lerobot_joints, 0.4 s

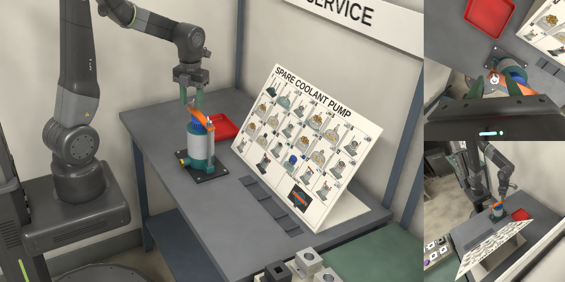R joints -19 21 97 0 62 166, 463 68 208, 0 0 -100, 55 -83 0, 48. Torso joints 466. Base. Camera -43 -1059 873, 38 74 -55, 89 -46 0
{"j1.pos": -18.9, "j2.pos": 21.2, "j3.pos": 96.9, "j4.pos": -0.2, "j5.pos": 61.9, "j6.pos": 165.6, "grip.pos": 44, "t1.pos": 465.7, "forward.pos": 0.0, "left.pos": 0.0, "turn_left.pos": 0.0}

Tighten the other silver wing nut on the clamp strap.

{"j1.pos": -18.8, "j2.pos": 21.0, "j3.pos": 96.9, "j4.pos": -0.3, "j5.pos": 62.1, "j6.pos": 140.4, "grip.pos": 44, "t1.pos": 465.8, "forward.pos": 0.0, "left.pos": 0.0, "turn_left.pos": 0.0}
